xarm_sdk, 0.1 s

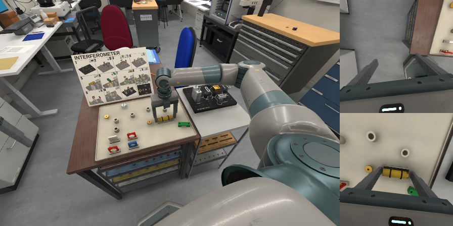R 554 -263 764, 0 0 -100, -24 -97 0, 99. L 561 331 937, 0 0 -100, -1 -100 0, 128. Camera 124 -40 1338, 58 -34 -74, -50 -86 0
right.set_servo_cartesian([554.0, -262.8, 764.0, 179.8, -0.3, -13.7])
right.set_gripper_position(656)
left.set_servo_cartesian([561.5, 330.6, 936.9, 180.0, 0.0, -0.3])
left.set_gripper_position(850)

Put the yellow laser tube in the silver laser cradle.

right.set_servo_cartesian([553.5, -263.0, 765.7, 179.8, -0.2, -13.7])
left.set_servo_cartesian([561.4, 330.8, 936.9, 180.0, 0.0, -0.3])
